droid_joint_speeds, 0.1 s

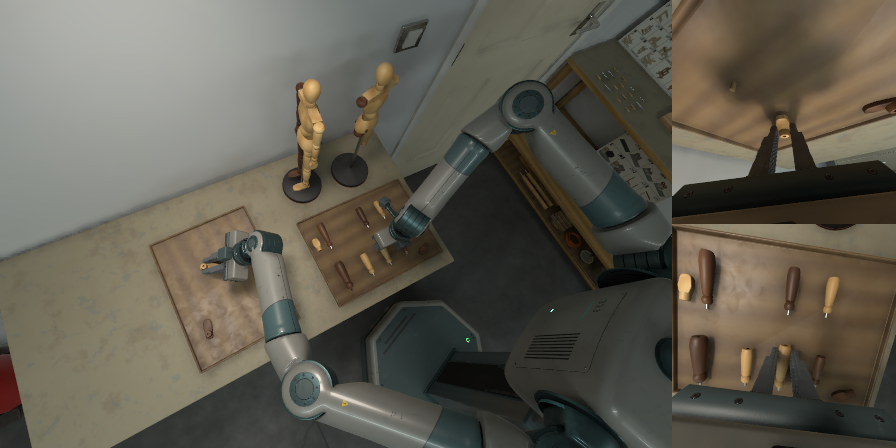R joints 101 10 -128 108 -94 54 117, 524 -21 31, 5 -2 -100, -34 -94 0, 22. L joints 69 30 -81 62 -149 75 -91, 854 395 33, 47 48 -74, -72 70 0, 21. Torso joints 739. Base. Camera 530 405 1028, 14 -35 -93, -73 -66 14

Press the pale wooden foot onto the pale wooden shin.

[0.26, 0.15, 0.16, 0.16, 0.20, 0.08, -0.24, 1.00, 0.18, 0.18, 0.07, 0.42, 0.20, 0.30, -0.07, 1.00, 0.001, 0.000, 0.000, 0.00]
